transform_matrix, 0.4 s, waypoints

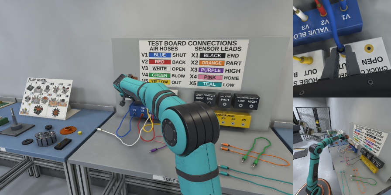R 870 397 189, 76 -9 -64, 12 99 0, 13. Base. Camera -167 163 563, 93 14 -33, 14 -99 -1
matrix: -0.638 0.117 0.761 0.870 0.077 0.993 -0.088 0.397 -0.766 0.002 -0.642 0.189; gripper: 0.013
base: 0.000 0.000 0.000

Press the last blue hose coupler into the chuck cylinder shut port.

matrix: -0.638 0.117 0.761 0.882 0.077 0.993 -0.088 0.395 -0.766 0.002 -0.643 0.189; gripper: 0.000
